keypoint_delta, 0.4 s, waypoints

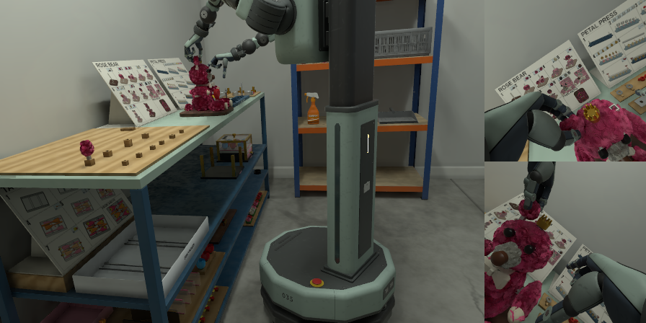R -136 63 1774, -49 86 -11, -86 -46 21, 60, tips 12 -10 103, 13 89 104, 6 36 62, -8 34 55. L -206 -3 1647, 10 96 28, 99 -8 -9, 16, tips 12 -23 105, 21 -50 106, 5 -53 105, -8 -36 47. Base. Camera 1026, -2 28 96, 100 7 0

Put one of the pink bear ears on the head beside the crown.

R499500499497498503504502499t500500500i501500500m500499500r500500499 L500504500486501500515499498t503480493i498512496m500509496r500500500 B500500500
